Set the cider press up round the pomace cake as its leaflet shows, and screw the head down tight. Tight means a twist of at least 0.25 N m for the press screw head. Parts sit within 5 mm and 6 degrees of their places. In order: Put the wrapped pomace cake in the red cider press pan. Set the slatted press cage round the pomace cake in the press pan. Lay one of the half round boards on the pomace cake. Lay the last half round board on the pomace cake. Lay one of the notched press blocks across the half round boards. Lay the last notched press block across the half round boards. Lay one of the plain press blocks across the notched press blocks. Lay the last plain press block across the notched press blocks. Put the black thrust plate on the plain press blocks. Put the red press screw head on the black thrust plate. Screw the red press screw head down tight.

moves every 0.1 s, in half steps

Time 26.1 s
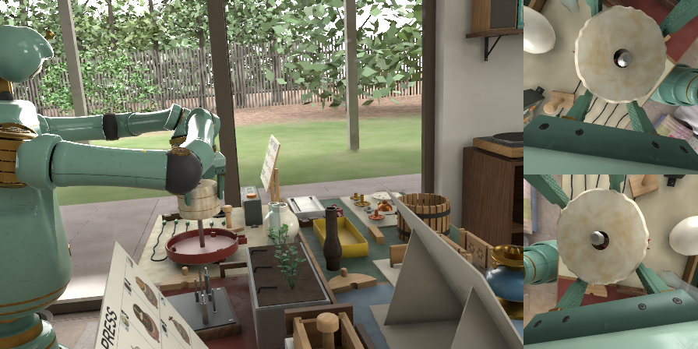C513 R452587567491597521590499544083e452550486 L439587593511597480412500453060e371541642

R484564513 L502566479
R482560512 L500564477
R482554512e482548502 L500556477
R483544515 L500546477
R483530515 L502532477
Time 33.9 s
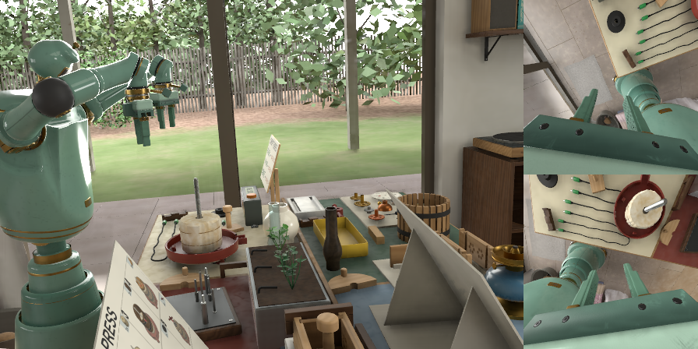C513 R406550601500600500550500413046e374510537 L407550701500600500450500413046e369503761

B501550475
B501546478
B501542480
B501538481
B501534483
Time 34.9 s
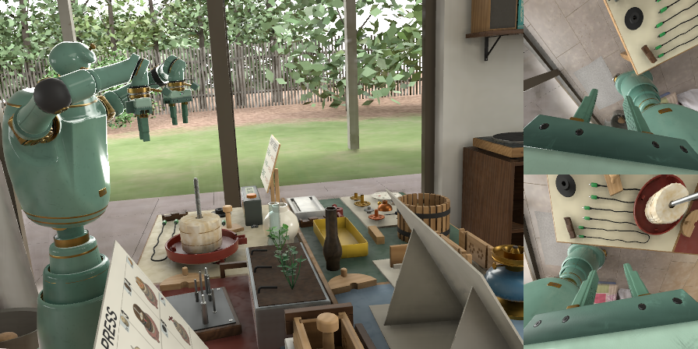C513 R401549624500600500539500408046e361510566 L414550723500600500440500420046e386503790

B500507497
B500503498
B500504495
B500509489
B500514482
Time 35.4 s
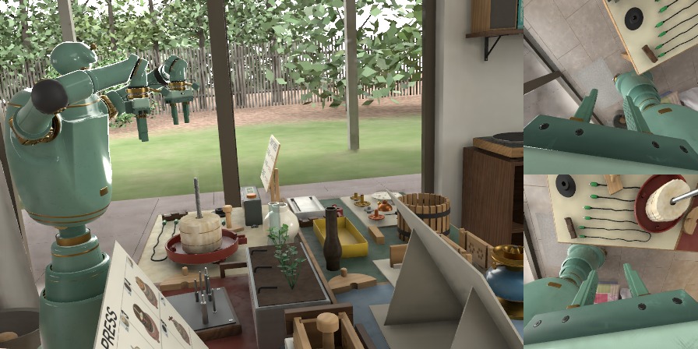C513 R401550625500600500537500407046e359510569 L416550723500600500438500421046e388503791

B501520475
B501526468
B501530462
B501535456
B502540450
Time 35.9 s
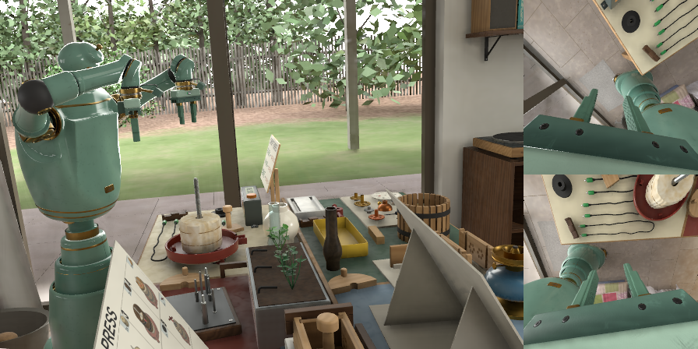C513 R393550628500600500523500403046e345510578 L423550724500600500427500432046e404503794

B502544445
B502548440
B503551436
B504554433
B504556430
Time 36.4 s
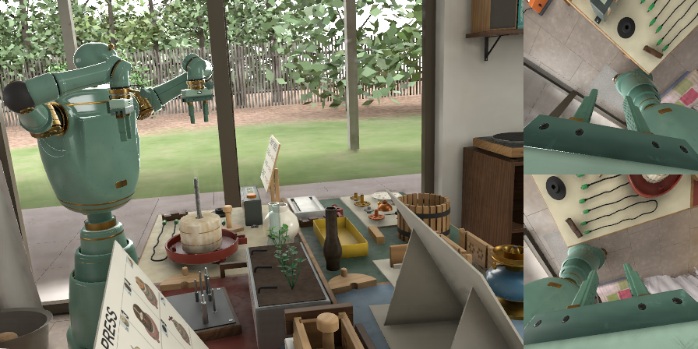C513 R383549636500600500499500400046e325510597 L435550721500600500413500451046e432503794

B504558427
B504560425
B504561424
B504561424
B504561424
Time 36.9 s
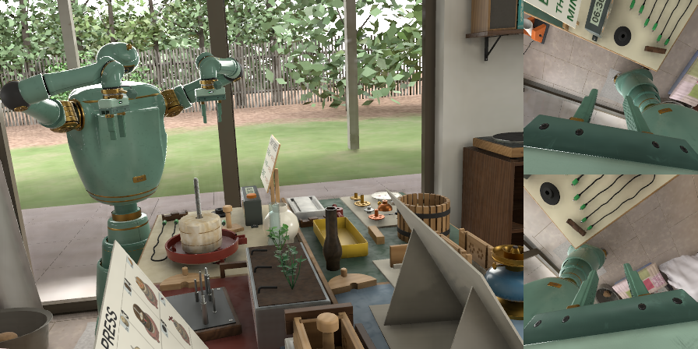C513 R374549648500600500470500405046e307510627 L448550715500600500402500478046e466503786

B504561424
B504560425
B503557428
B503555431
B503553434
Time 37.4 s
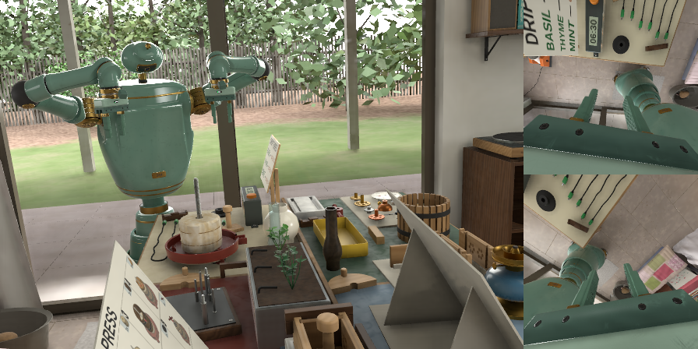C513 R368549662500600500445500417046e298510661 L458550706500600500400500506046e495503768

B503551438
B503548441
B502543446
B502539451
B502534457
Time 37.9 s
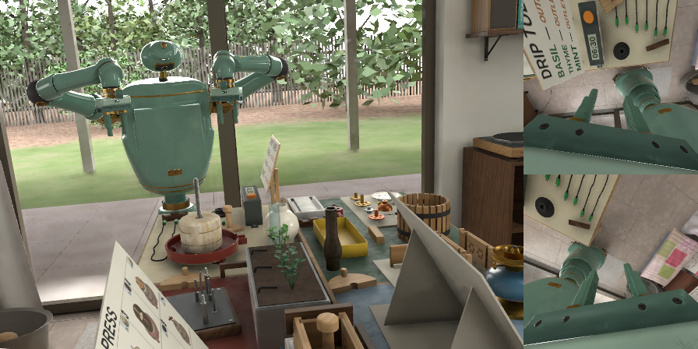C513 R367549672500600500430500429046e298510687 L463550697500600500403500525046e514503749

B501530463
B500525469
B500520476
B500514483
B500508489
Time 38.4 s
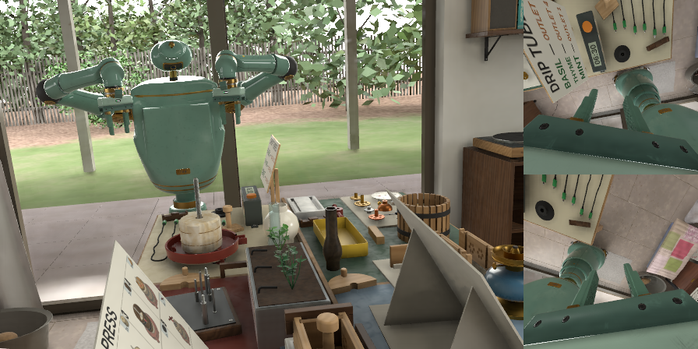C513 R367549677500600500422500437046e301510700 L466550692500600500407500536046e522503739

B501504496
B502505500
B503510501
B506518500
B508526500
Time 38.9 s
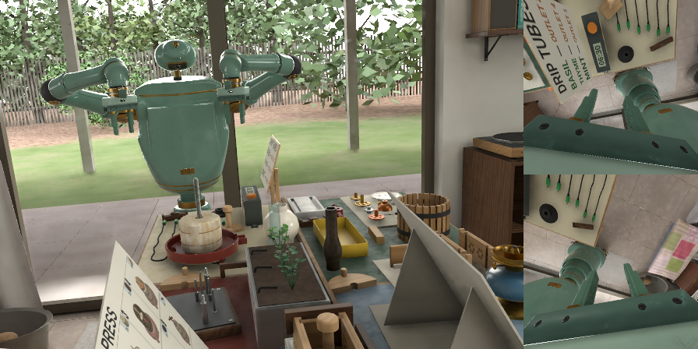C513 R373549677500600500422500437046e306510700 L472550691500600500407500536046e527503737

B510533501
B513539501
B515545500
B516551500
B517556501
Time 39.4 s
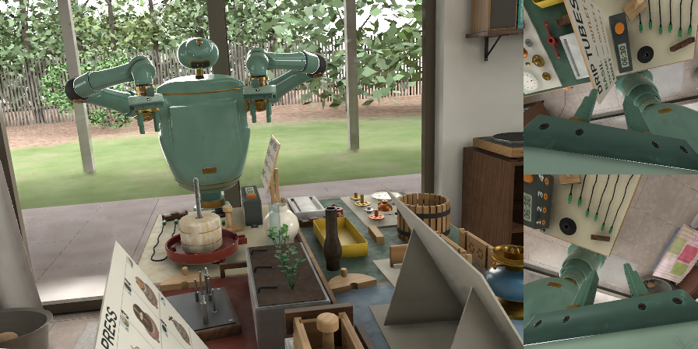C513 R399550672500600500422500437046e329510697 L497550687500600500407500536046e551503733

B519560501
B520563500
B521565500
B521566501
B521567501
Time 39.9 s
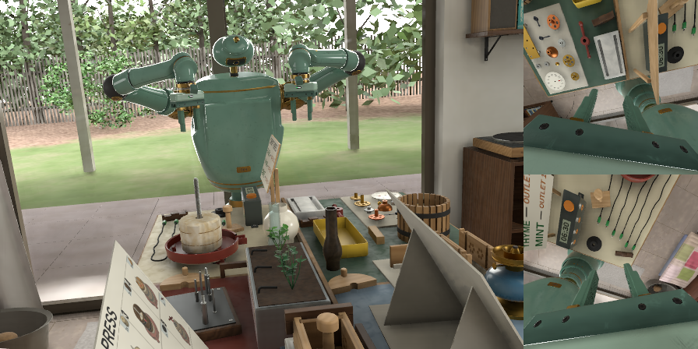C513 R436550667500600500422500437046e366510691 L535550682500600500407500536046e587503728

B521566501
B521566501
B520563500
B519560500
B518556501
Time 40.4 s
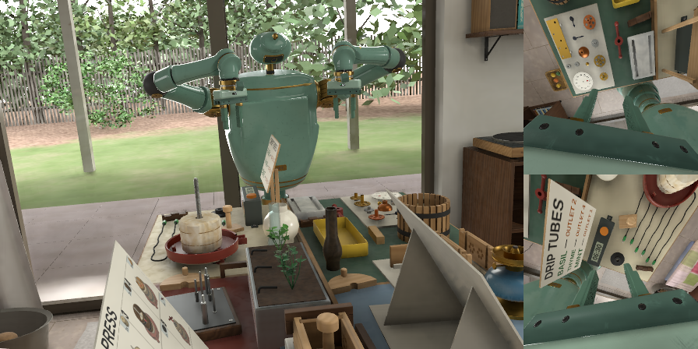C513 R473549661499600500422500437046e403510685 L571550676500600500406500535046e624503723

B516552501
B515547500
B513541500
B511535501
B509528500
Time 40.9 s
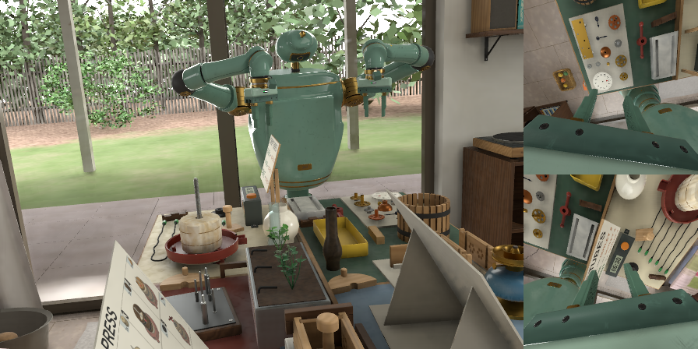C513 R497549658499600500423500437046e429510681 L596550673500600500406500535046e650503720

B507520500
B504513500
hold
hold
hold
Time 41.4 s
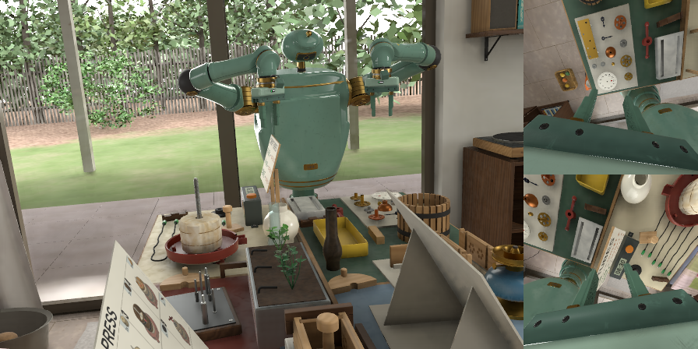C513 R502549657500600500423500437046e435510680 L600550672500600500406500535046e656503719

hold
hold
hold
hold
L479500488499506502496
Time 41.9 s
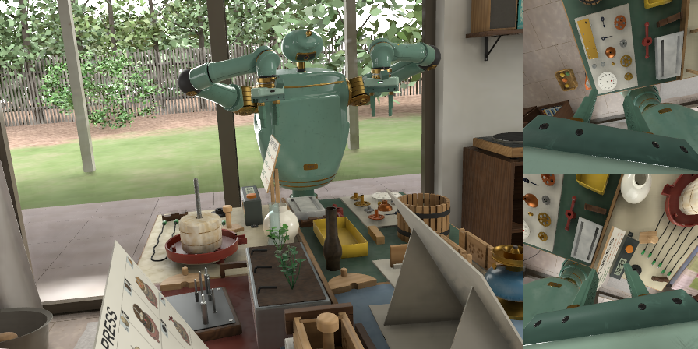C513 R501549657500600500423500437046e435510680 L599550672500600500407500536044e656503719

L457502473497512503500
L434500460494520504500
L421498450493524506500
L411500447493524508500
L409502446492526510500
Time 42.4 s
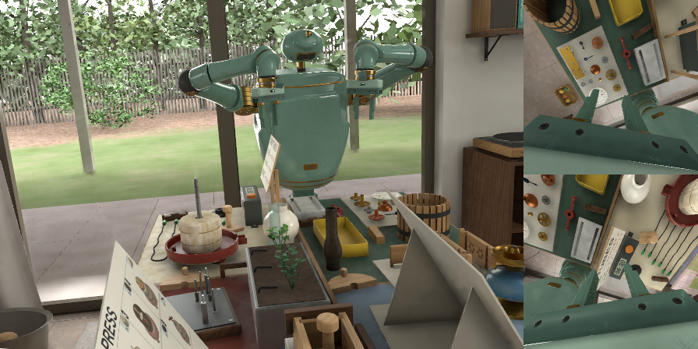C513 R501549657500600500423500437046e435510680 L579550660494600496416497554042e644504705

L412504445492526510500
L414504445493526508500
L411506447491526507500
L411512447490528509500
L415522448490528509500
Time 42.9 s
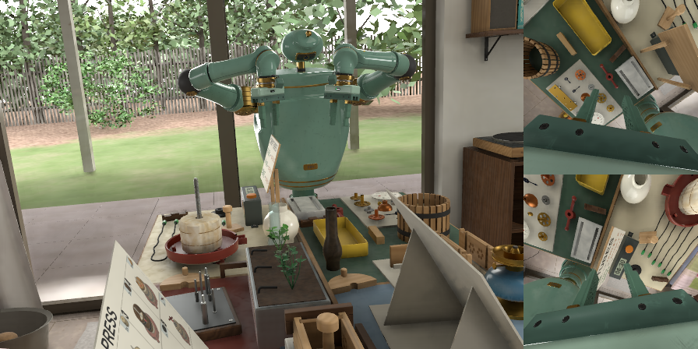C513 R501549657500600500423500437046e435510680 L555553645485599493433495574042e624510691

L418534451490528509500
L427552455490528509500
L439568459490528509500
L454582469490526509500
L470590482493522508500
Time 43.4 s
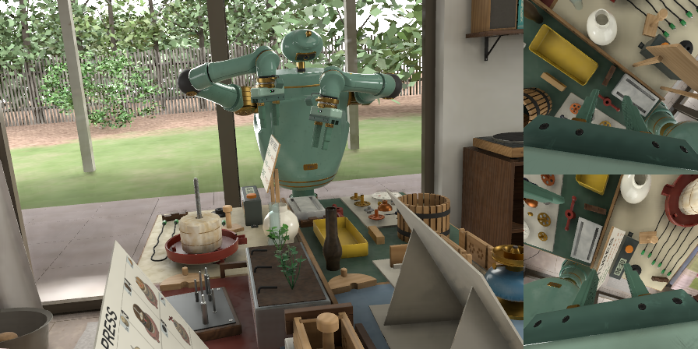C513 R501550657500600500423500437046e435510680 L539571634476597491454497589042e610526684

L482596491493520506500
L491600495493516506500
L497600497493514506500
L501602498494516504500
L503600499494516504500
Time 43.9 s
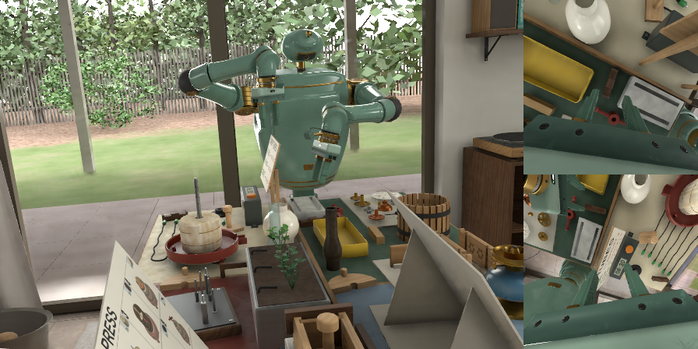C513 R501549657500600500423500437046e435510680 L537598633470595491469499595042e609546684

L500594500496514505500
L501576498497510503500
L501554498497506503500
L502528501497504501500
hold
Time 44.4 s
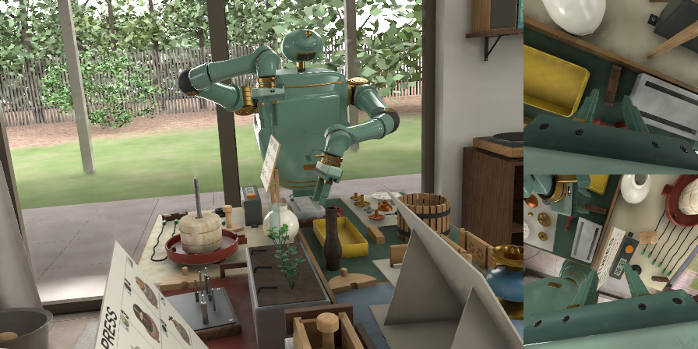C513 R501549657500600500423500437046e435510680 L537613633467594492477500597042e608557687

hold
hold
L503516508
L506532513500502500500
L506538511
L502536505
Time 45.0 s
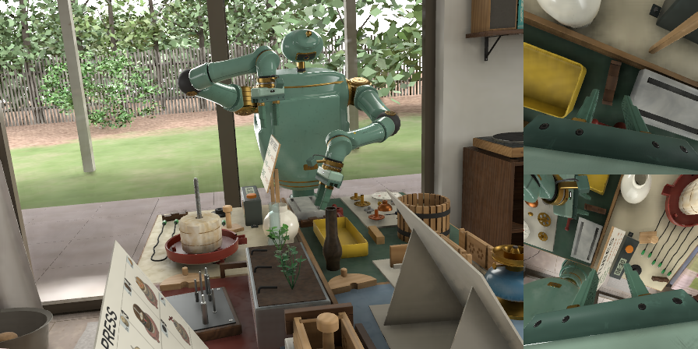C513 R501550657500600500423500437046e435510680 L538619635467594492477500597042e609561688

L499534502
L499532502
L501534503
L501532503
L501520503
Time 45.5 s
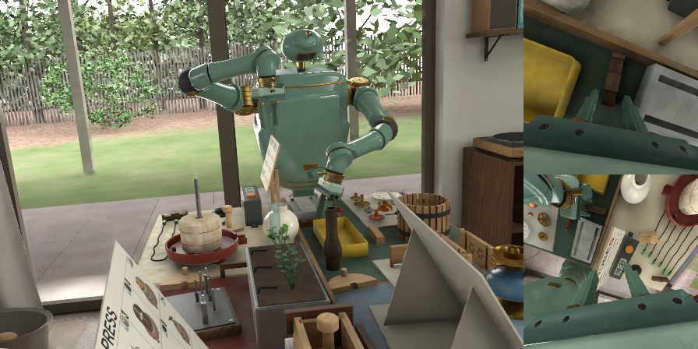C513 R501549657500600500423500437046e435510680 L538629635467594492477500597042e607566690

L499504502
hold
L500498500500500500460
L500498500500500500460
L499498502500500500473
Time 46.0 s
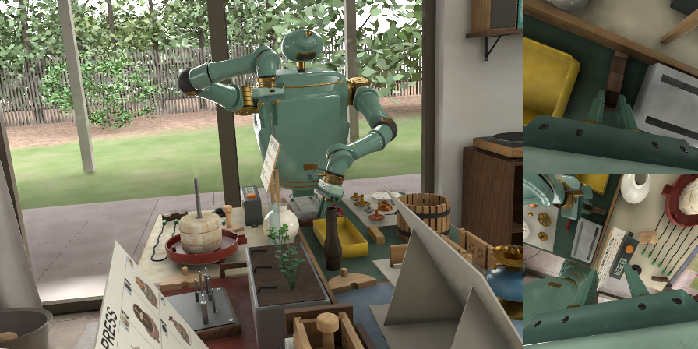C513 R501549657500600500423500437046e435510680 L538629635467594492477500597021e607566690

hold
hold
hold
L500476500
L500448500
L500426500500502500500
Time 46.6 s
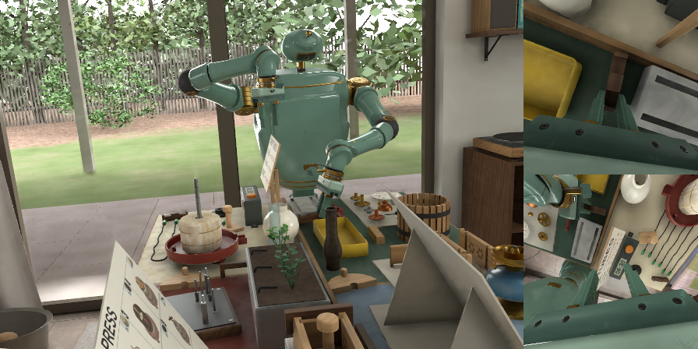C513 R501550657500600500423500437046e435510680 L538626635467594492477500597021e608563689

L501414503500504500500e518452486
L501406503500508500500e517444485
L502402501500512500500
L502400501502514501500
L502400501502514501500
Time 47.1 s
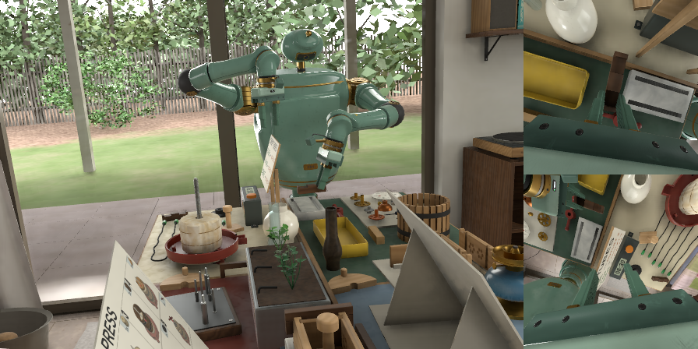C513 R501550657500600500423500437046e435510680 L538599635466594494485501599021e612549685

L502398501500514500500
L505396504500516500500
L511398511501516498500
L521404519501516498500
L534412528502518501500
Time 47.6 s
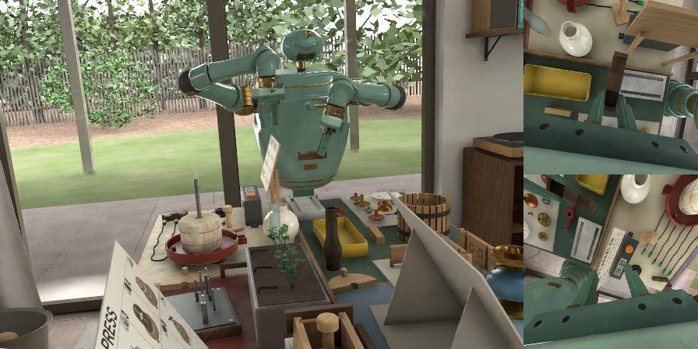C513 R501550657500600500423500437046e435510680 L541571637466594499499501600021e614534684

L550422537502520501500
L565436542502520501500
L576450548502518501500
L583466551502516501500
L586480555501516498500
